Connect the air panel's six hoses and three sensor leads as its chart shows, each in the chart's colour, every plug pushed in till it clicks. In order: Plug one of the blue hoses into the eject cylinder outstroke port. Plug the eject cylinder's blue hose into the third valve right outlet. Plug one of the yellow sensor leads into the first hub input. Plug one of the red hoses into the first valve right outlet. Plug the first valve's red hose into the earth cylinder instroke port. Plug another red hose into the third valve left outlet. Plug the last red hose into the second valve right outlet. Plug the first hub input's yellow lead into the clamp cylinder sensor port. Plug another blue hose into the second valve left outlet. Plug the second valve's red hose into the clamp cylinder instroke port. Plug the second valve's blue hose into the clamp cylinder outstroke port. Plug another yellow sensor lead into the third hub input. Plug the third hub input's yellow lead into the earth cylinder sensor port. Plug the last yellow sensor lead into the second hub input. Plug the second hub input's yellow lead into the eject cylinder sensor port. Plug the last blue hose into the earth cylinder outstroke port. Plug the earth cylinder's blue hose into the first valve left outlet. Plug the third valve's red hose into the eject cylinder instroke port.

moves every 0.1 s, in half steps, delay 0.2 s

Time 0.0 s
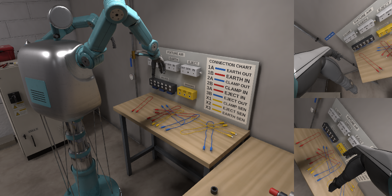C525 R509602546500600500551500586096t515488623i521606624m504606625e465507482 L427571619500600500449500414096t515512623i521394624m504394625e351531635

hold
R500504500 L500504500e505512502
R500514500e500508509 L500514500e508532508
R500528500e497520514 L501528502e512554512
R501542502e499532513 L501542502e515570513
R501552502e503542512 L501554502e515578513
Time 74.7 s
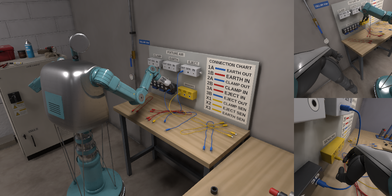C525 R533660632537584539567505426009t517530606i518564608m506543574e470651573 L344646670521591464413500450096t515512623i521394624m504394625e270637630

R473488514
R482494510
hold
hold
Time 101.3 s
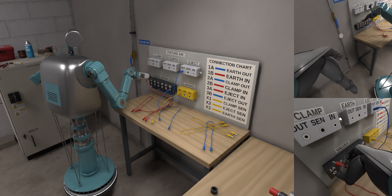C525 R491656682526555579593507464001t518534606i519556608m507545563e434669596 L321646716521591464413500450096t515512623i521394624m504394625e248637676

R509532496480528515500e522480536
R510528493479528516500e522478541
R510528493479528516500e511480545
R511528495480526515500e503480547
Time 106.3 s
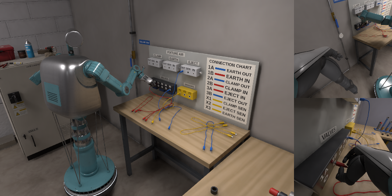C525 R502673683538584538563506423008t517530606i518564608m507543573e441654620 L321646716521591464413500450096t515512623i521394624m504394625e248637676

hold
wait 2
Rt500502500i500497499
Rt500505500i501494499
Ri501495500
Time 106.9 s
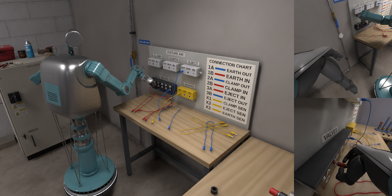C525 R503673684538584539564506423008t517531606i518563608m507543574e441654621 L321646716521591464413500450096t515512623i521394624m504394625e248637676

Ri500495500
Rt500497500i500495500
Rt500499499i500498499
Rt501503497i501497497m500500498
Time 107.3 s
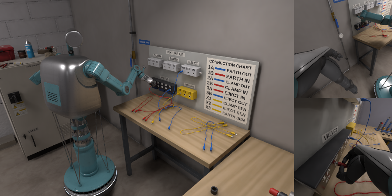C525 R503673684538584538564506423002t517533607i518558608m507543574e441654621 L321646716521591464413500450096t515512623i521394624m504394625e248637676

Rt501508496i501495496m500500497
Rt501508497i501494497m500500497
Rt500508497i501493497m500500497
Rm500500497
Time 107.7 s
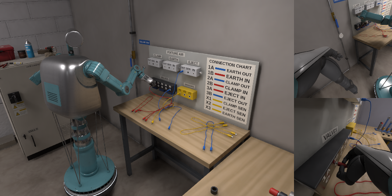C525 R503673684538584539564506423001t518534605i519557607m507543571e441654621 L321646716521591464413500450096t515512623i521394624m504394625e248637676

Rt501508497i502492496m500500497
Rm500500497
hold
Rm500500497
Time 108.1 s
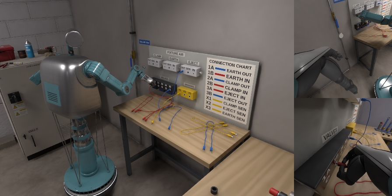C525 R503673683538584538564506423000t518535606i519557608m507543567e441654621 L321646716521591464413500450096t515512623i521394624m504394625e248637676

Rt501510495i501489494
R499500503t502518490i503483489m500501498
Rt503521487i504480486
R499500503t503517490i504483489m500501498
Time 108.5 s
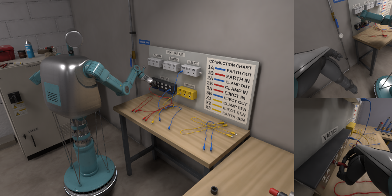C525 R502673684538584539564506423000t518535606i518556608m507544565e441654621 L321646716521591464413500450096t515512623i521394624m504394625e248637676

Rt502513493i503487492m500501498
R502500504t501511494i502489493
R505500507t501513492i503486491
R508498508t502516491i504484489
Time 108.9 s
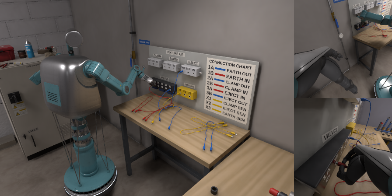C525 R502673684538584538564506423001t518535606i518557608m507545562e441654621 L321646716521591464413500450096t515512623i521394624m504394625e248637676

R509498511t502518489i504482487
R512498512t504520488i505480485
R513496514t504522486i505478483
R514496516t505523485i506477482
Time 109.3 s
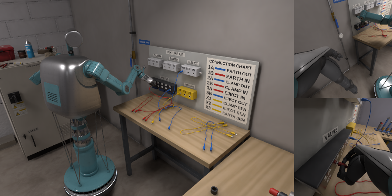C525 R503673684538584538563506423000t516535605i518557608m507545562e441653622 L321646715521591464413500450096t515512623i521394624m504394625e248637676

R516496517
hold
hold
hold
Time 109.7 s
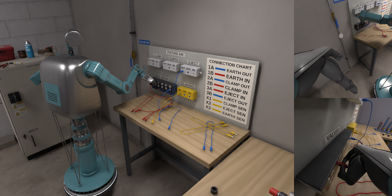C525 R504673685538584538563506423000t516536605i518557608m507545562e442652623 L321646715521591464413500450096t515512623i521394624m504394625e248637676

R506498508
R502500504
R500500500
R497502497
hold
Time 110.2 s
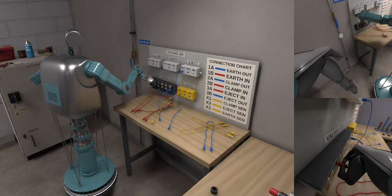C525 R504673685538584539563506423000t516536606i518557608m507545562e441652622 L321646716521591464413500450096t515512623i521394624m504394625e248637676

hold
R497502499
hold
hold
R500500500t502513493i503487492
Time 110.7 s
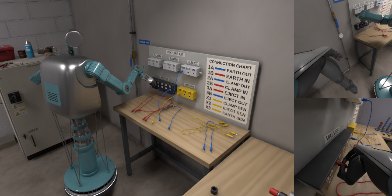C525 R504673685538584539564506423000t517536606i518557608m507545562e441653622 L321646716521591464413500450096t515512623i521394624m504394625e248637676

Rt499500500i500499500
R500498500t500499500i500501500
Rt500498500i500502500
Rt500498500i500502499
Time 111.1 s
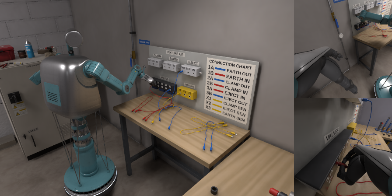C525 R504673685538584539564506423002t517534606i518558609m507545562e441652622 L321646716521591464413500450096t515512623i521394624m504394625e248637676

Rt500497500i500502500
Rt500495500i499505499m500499504
Rt501497500m500498507
Rt501500500i500502499m500499508
R503500501m499500506
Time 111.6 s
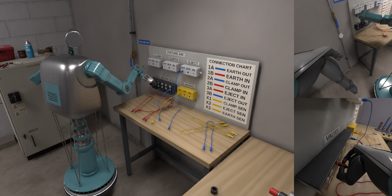C525 R504673685538584539564506423008t517530606i518562608m507544564e441652622 L321646716521591464413500450096t515512623i521394624m504394625e248637676

Rm499500505
hold
Rm500500502
hold
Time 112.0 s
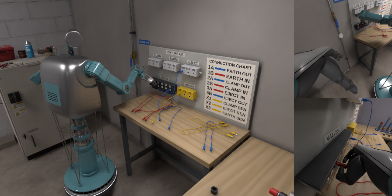C525 R504673685538584538564506423007t518531606i518563608m506543573e441652622 L321646716521591464413500450096t515512623i521394624m504394625e248637676

hold
R497496499t500497500i500502500
R494490496m500500501
R492486492
R489482490
R485480485500496500500
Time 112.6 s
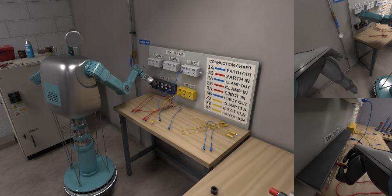C525 R503671685538584539564506423010t518529606i518565608m506543574e441653622 L321646716521591464413500450096t515512623i521394624m504394625e248637676

R483478481499490498500e507514475
R481484476499484498500
R478490470498478501500
R475498467498472501500
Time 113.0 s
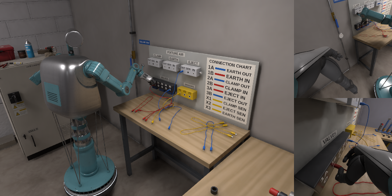C525 R500667681537584540567506426011t518528606i518565608m506543574e442656617 L321646716521591464413500450096t515512623i521394624m504394625e248637676

R476502465500466500500
R475506463499464498500
R475508463499462498500
R475510463500462500500e508520418
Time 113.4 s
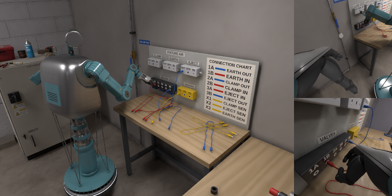C525 R494667675528584547582505443011t518528606i518565608m506543574e442662604 L321646716521591463413500450096t515512623i521394624m504394625e248637676

R475510463500462500500
R475508463500462500500
R475508463499462498500
R475508463499462498500
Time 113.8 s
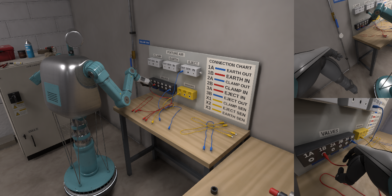C525 R488669667515584552594504467011t518528606i518565608m506543574e443666587 L321646716521591463413500450096t515512623i521394624m504394625e248637676

R475508463500462500500
R477508462500462500500
R475508463500462500500
R475508463500462500500
